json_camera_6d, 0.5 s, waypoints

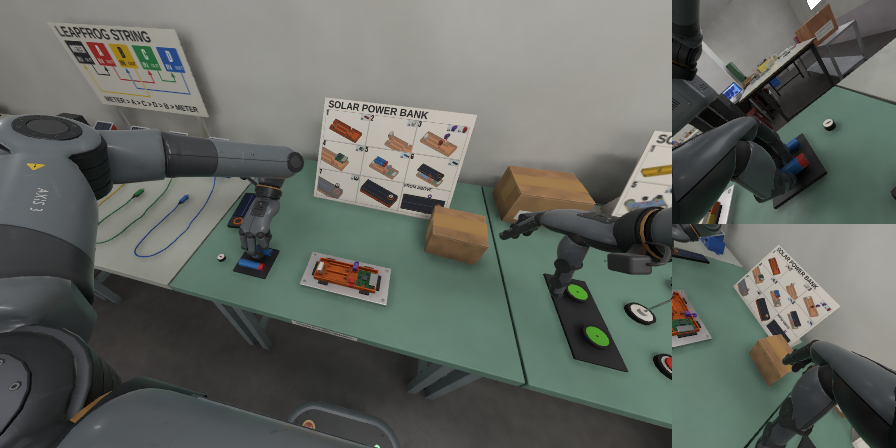R 346 61 423, 0 67 74, -13 -73 67, 96, tips 17 -13 122, 29 106 123, 6 107 125, -18 107 121. L -203 62 629, -4 78 62, 25 -60 76, 12, tips 16 -32 123, 25 -61 124, 6 -60 124, -13 -40 60. Base. Camera 536, 0 -68 -74
{"right": {"position": [0.346, 0.061, 0.423], "rotation": [-0.991, 0.099, -0.090, -0.133, -0.731, 0.669], "gripper": 0.096, "thumb": [0.017, -0.013, 0.122], "index": [0.029, 0.106, 0.123], "middle": [0.006, 0.107, 0.125], "ring": [-0.018, 0.107, 0.121]}, "left": {"position": [-0.203, 0.062, 0.629], "rotation": [-0.966, -0.191, 0.174, 0.255, -0.597, 0.761], "gripper": 0.012, "thumb": [0.016, -0.032, 0.123], "index": [0.025, -0.061, 0.124], "middle": [0.006, -0.060, 0.124], "ring": [-0.013, -0.040, 0.060]}, "base": [0.000, 0.000, 0.000]}

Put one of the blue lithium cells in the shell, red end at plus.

{"right": {"position": [0.346, 0.061, 0.423], "rotation": [-0.991, 0.099, -0.090, -0.133, -0.732, 0.669], "gripper": 0.096, "thumb": [0.017, -0.013, 0.122], "index": [0.029, 0.106, 0.124], "middle": [0.006, 0.107, 0.125], "ring": [-0.018, 0.107, 0.121]}, "left": {"position": [-0.203, 0.052, 0.617], "rotation": [-0.966, -0.190, 0.175, 0.255, -0.600, 0.758], "gripper": 0.000, "thumb": [0.018, -0.045, 0.119], "index": [0.025, -0.056, 0.122], "middle": [0.006, -0.053, 0.122], "ring": [-0.013, -0.042, 0.057]}, "base": [0.000, 0.000, 0.000]}
